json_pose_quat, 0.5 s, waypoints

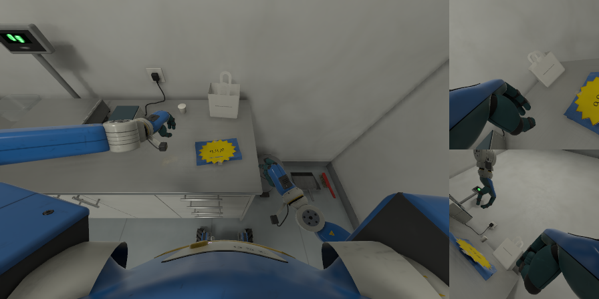R 400 -141 1017, 72 33 -61, 56 26 79, 0, tips 21 44 81, 18 47 124, 6 43 75. L 521 214 1088, 31 -5 -95, -94 17 -31, 16, tips 15 -31 124, 21 -62 125, 4 -62 125. Base. Head 0 55. Camera 122 1 1529, 57 0 -82, 0 -100 0
{"right": {"position": [0.400, -0.141, 1.017], "rotation": [0.238, 0.484, 0.756, 0.370], "gripper": 0.000, "thumb": [0.021, 0.044, 0.081], "index": [0.018, 0.047, 0.124], "middle": [0.006, 0.043, 0.075]}, "left": {"position": [0.521, 0.214, 1.088], "rotation": [0.103, -0.634, 0.758, -0.119], "gripper": 0.016, "thumb": [0.015, -0.031, 0.124], "index": [0.021, -0.062, 0.125], "middle": [0.004, -0.062, 0.125]}, "base": [0.000, 0.000, 0.000], "head": [0.001, 0.962]}

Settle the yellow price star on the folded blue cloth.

{"right": {"position": [0.401, -0.142, 1.017], "rotation": [0.237, 0.485, 0.756, 0.370], "index": [0.017, 0.047, 0.125], "middle": [0.006, 0.043, 0.076]}, "left": {"position": [0.522, 0.213, 1.087]}}
